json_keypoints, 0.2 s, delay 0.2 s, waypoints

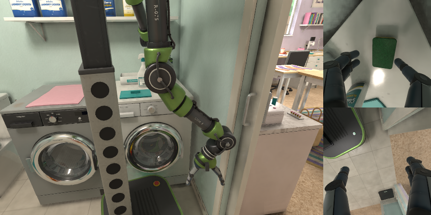R 254 -286 671, 7 -3 -100, 94 -34 8, 126, tips 0 -75 146, 12 74 147, -12 74 147. L 429 678 928, -11 15 -98, 61 -77 -19, 80, tips 0 49 145, 12 -48 146, -12 -48 147. Base. Camera -101 -761 1282, 29 87 -41, 95 -33 -2
{"right": {"points": [245.4, -282.8, 790.3, 185.4, -261.5, 665.0, 322.3, -311.2, 676.2], "thumb": [0.0, -74.9, 145.6], "index": [11.5, 73.7, 146.7], "middle": [-11.5, 73.7, 146.7]}, "left": {"points": [442.0, 659.4, 1046.1, 459.8, 639.4, 919.0, 398.9, 716.1, 937.4], "thumb": [0.0, 49.1, 145.1], "index": [11.5, -47.8, 146.3], "middle": [-11.5, -47.5, 146.7]}, "base": [0.0, 0.0, 0.000]}

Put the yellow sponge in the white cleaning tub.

{"right": {"points": [243.7, -282.6, 790.2, 184.9, -261.2, 664.4, 321.6, -311.1, 676.8], "index": [11.5, 73.6, 146.8], "middle": [-11.5, 73.6, 146.8]}, "left": {"points": [449.1, 655.0, 1040.3, 467.1, 633.6, 913.4, 404.0, 709.1, 931.0], "thumb": [0.0, 48.8, 145.0], "index": [11.5, -48.1, 146.3], "middle": [-11.5, -47.6, 146.4]}, "base": [0.2, -0.1, 0.000]}
